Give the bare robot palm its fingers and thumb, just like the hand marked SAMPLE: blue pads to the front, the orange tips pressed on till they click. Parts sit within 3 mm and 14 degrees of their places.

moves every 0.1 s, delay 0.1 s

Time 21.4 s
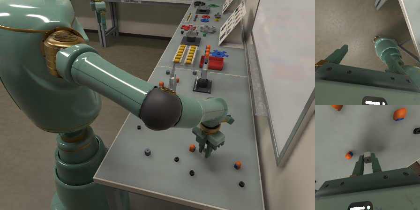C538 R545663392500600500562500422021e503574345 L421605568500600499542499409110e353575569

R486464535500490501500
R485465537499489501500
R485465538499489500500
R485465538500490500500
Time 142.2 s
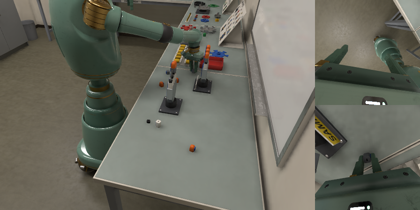C538 R556671559508599494424510564021e509593508 L451605664499600499526499404110e384575676

R480474504
R480473502
R483471493500500501500
R486469481500498501500
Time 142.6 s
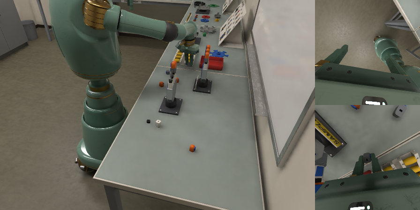C538 R548660561508599494424510564021e514588499 L451605664499600499526499404110e384575676

R489467468500496502500e507489457
R492466458501495502500
R495467453501494502500
R495468452500493502500
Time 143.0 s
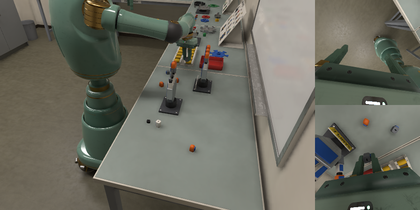C538 R544646547508600496420509559021e516582479 L451605664499600499526499404110e384575676

R494469452500493503500
R493469452500493503500
R491468452500493502500
R487468453500493502500
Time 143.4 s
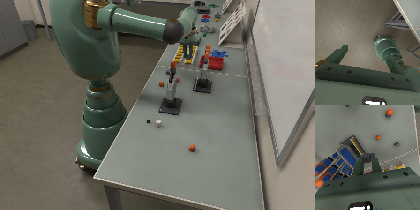C538 R542633527505600498414506550021e513573458 L451605664499600499526499404110e384575676

R484468454500493502500
R482468455500492502500
R480468456500492503500
R477469456500493503500
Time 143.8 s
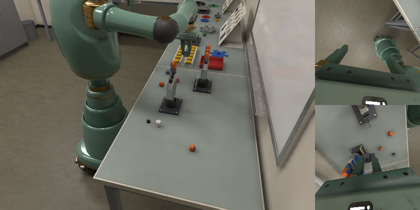C538 R535619508504600500408504540021e503566440 L451605664499600499526499404110e384575676

R476472455499493502500
R475476454499493502500
R474485452500494503500
R476495452500494503500
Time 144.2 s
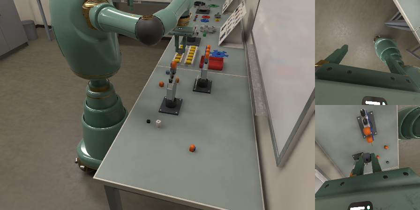C538 R525608489501600500405501531021e488562424 L451605664499600499526499404110e384575676

R481505461
R488511473499498501500
R494508486
R498503495
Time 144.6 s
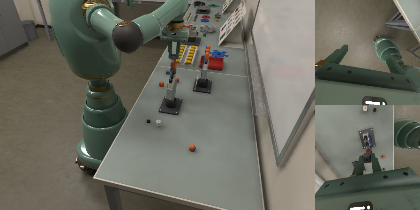C538 R518611474499600500403499526021e476564416 L451605664499600499526499404110e384575676

hold
hold
hold
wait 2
R499508499
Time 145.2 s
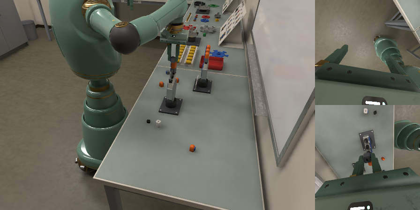C538 R518611474499600500403499526021e476564416 L451605664499600499526499404110e384575676

R498516499501500500500
R497517499
R498515499
R499514499
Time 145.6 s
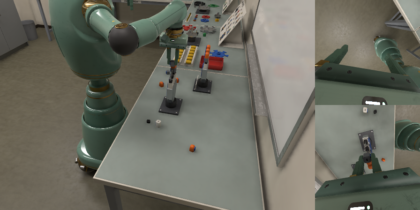C538 R517617473499600501403499526021e475566415 L451605664499600499526499404110e384575676

R499512500
R500506500
hold
hold
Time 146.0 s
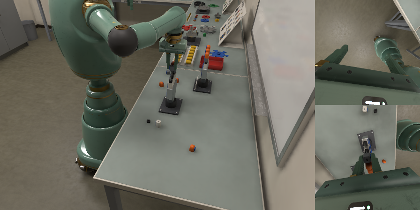C538 R517621473499600501403499526021e474566415 L451605664499600499526499404110e384575676

hold
R500507500
R499515500
R499517500
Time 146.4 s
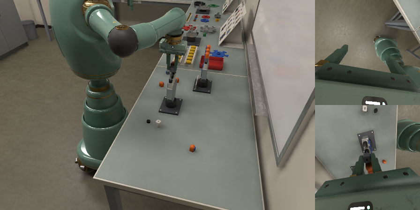C538 R517625473499600500403499526021e475567415 L451605664499600499526499404110e384575676

R500515500500500500515
R500509500
R499503500
hold
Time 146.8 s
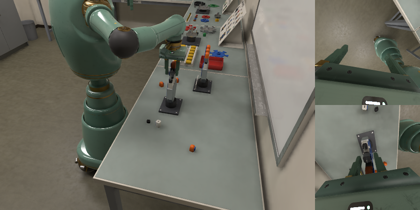C538 R517629473499600500403499526036e475568416 L451605664499600499526499404110e384575676

hold
hold
R500489500
R500477500
R500466498
